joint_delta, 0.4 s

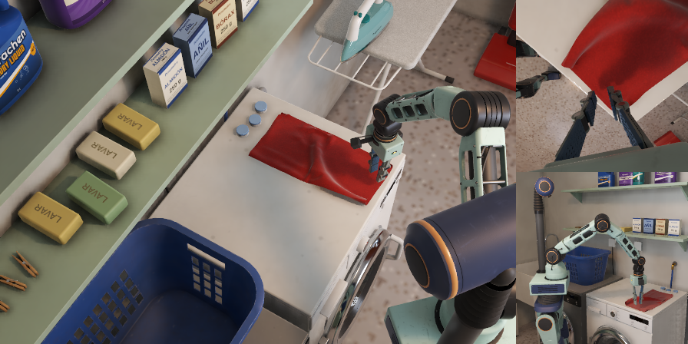R joints 15 51 22 94 -27 39 -84, 563 5 904, 1 0 -100, 97 25 1, 26. Torso joints 458. Camera -382 515 2478, 55 -9 -83, -23 -97 -4

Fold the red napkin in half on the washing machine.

R514502534526450492381500
